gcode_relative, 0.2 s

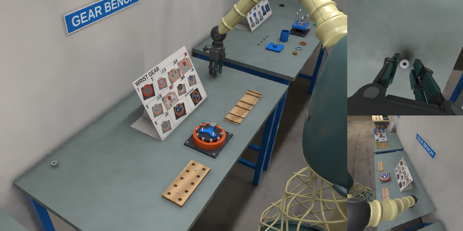R 588 -690 43, 0 0 -100, -49 -87 0, 36. Base. Camera 455 971 1019, 18 -76 -62, -98 -22 -1

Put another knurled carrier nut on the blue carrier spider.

G91 G1 X0.0 Y-0.1 Z-4.2 A0.0 B0.0 C0.0 S35.9
